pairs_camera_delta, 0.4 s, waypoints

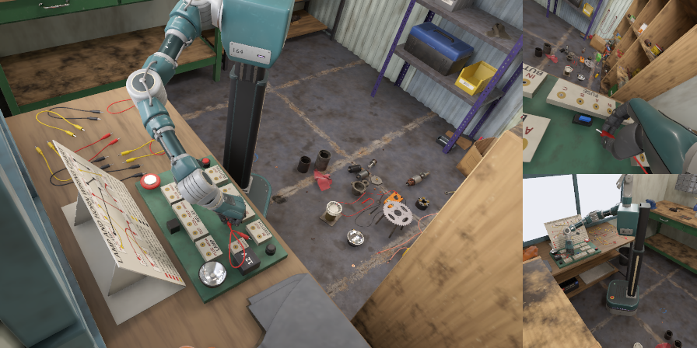R -97 139 1169, -14 66 73, 96 -11 27, 6, tips 15 35 124, 23 56 125, 7 57 125, -10 42 56, -22 42 51. Base. Camera 1791, 14 -66 -74

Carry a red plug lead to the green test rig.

position x=+4 y=-24 z=-19 rotation rx=-1.2 ry=+7.6 rz=+8.3 grip=-6 thumb thumb_x=+2 thumb_y=+19 thumb_z=-7 index index_x=-2 index_y=-8 index_z=-3 middle middle_x=-1 middle_y=-9 middle_z=-4 ring ring_x=+0 ring_y=+1 ring_z=+0 little little_x=+1 little_y=-1 little_z=+0 | base forward=+0 left=+0 turn_left=-0.1
